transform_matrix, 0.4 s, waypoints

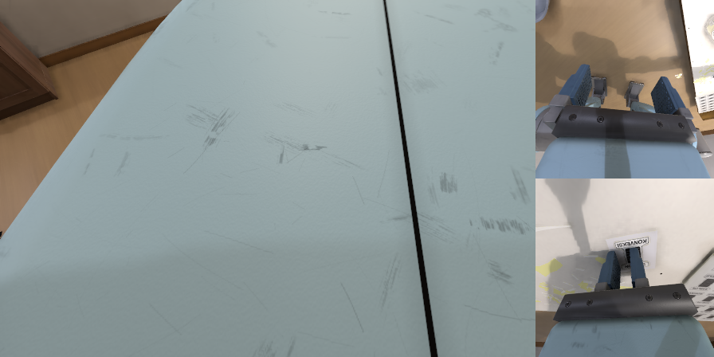R 332 -724 114, 5 -2 -100, -44 -90 0, 19. L 440 24 463, 0 0 -100, 0 -100 0, 94. Camera 78 -61 1054, 8 -45 -89, -99 -17 0
right matrix: 0.897 -0.440 0.048 0.332 -0.439 -0.898 -0.022 -0.724 0.053 -0.001 -0.999 0.114; gripper: 0.019
left matrix: 1.000 0.001 0.000 0.440 0.001 -1.000 -0.001 0.024 0.000 0.001 -1.000 0.463; gripper: 0.094

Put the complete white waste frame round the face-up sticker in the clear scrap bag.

right matrix: 0.897 -0.441 0.010 0.321 -0.441 -0.897 -0.004 -0.718 0.011 -0.001 -1.000 0.109
left matrix: 1.000 0.001 -0.001 0.440 0.001 -1.000 0.001 0.023 -0.001 -0.001 -1.000 0.462
